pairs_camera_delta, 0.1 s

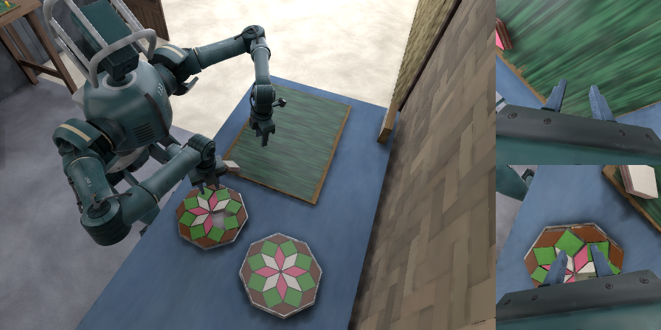R -127 75 990, 0 60 80, 90 -34 26, 41. L 51 -100 1122, 0 60 80, 38 74 -55, 41. Base. Camera 902, 0 -60 -80

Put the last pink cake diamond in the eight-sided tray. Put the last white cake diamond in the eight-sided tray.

R: position x=+0 y=+0 z=+0 rotation rx=-0.1 ry=+0.0 rz=+0.0 | L: position x=+0 y=+0 z=+0 rotation rx=-0.1 ry=+0.0 rz=+0.0 | base forward=+0 left=+10 turn_left=+6.0
